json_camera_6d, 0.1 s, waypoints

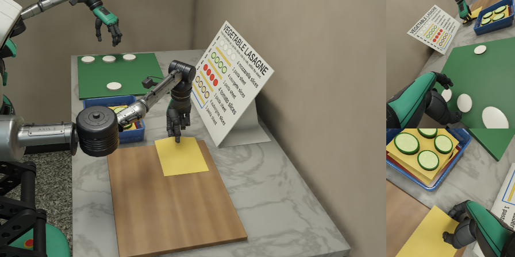R -54 31 1233, 9 100 1, -24 1 97, 28, tips 15 25 124, 24 68 126, 6 68 126, -10 40 66, -21 39 59. L -360 -370 1654, -6 82 57, -89 -30 34, 63, tips 15 -8 124, 24 -86 126, 6 -85 125, -10 -40 66, -22 -39 59. Base. Camera 771, 6 -82 -57
{"right": {"position": [-0.054, 0.031, 1.233], "rotation": [-0.967, 0.087, -0.239, -0.238, 0.014, 0.971], "gripper": 0.028, "thumb": [0.015, 0.025, 0.124], "index": [0.024, 0.068, 0.126], "middle": [0.006, 0.068, 0.126], "ring": [-0.010, 0.040, 0.066], "little": [-0.021, 0.039, 0.059]}, "left": {"position": [-0.360, -0.370, 1.654], "rotation": [-0.448, 0.490, -0.748, -0.892, -0.301, 0.337], "gripper": 0.063, "thumb": [0.015, -0.008, 0.124], "index": [0.024, -0.086, 0.126], "middle": [0.006, -0.085, 0.125], "ring": [-0.010, -0.040, 0.066], "little": [-0.022, -0.039, 0.059]}, "base": [0.000, 0.000, 0.000]}

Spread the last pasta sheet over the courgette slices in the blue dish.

{"right": {"position": [-0.054, 0.030, 1.234], "rotation": [-0.967, 0.087, -0.239, -0.238, 0.014, 0.971], "gripper": 0.018, "thumb": [0.015, 0.030, 0.124], "index": [0.024, 0.062, 0.126], "middle": [0.006, 0.063, 0.126], "ring": [-0.010, 0.040, 0.065], "little": [-0.021, 0.039, 0.059]}, "left": {"position": [-0.360, -0.370, 1.655], "rotation": [-0.454, 0.491, -0.744, -0.889, -0.306, 0.340], "gripper": 0.063, "thumb": [0.015, -0.008, 0.124], "index": [0.024, -0.086, 0.126], "middle": [0.006, -0.085, 0.125], "ring": [-0.010, -0.040, 0.066], "little": [-0.022, -0.039, 0.059]}, "base": [0.000, 0.000, -0.001]}
